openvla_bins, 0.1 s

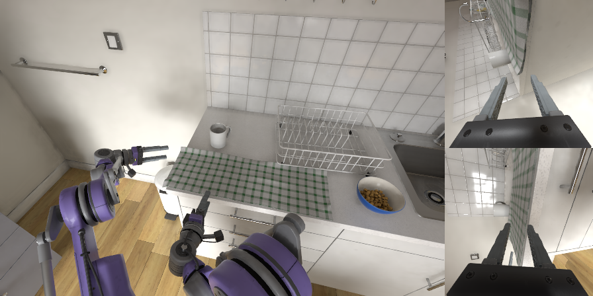R -55 186 778, 22 -44 87, -6 88 47, 37. L -259 21 964, 86 -11 51, -31 68 67, 52. Camera 707, 0 -72 -69

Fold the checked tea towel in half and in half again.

110 129 133 136 129 127 131 130 126 130 129 128 130 165
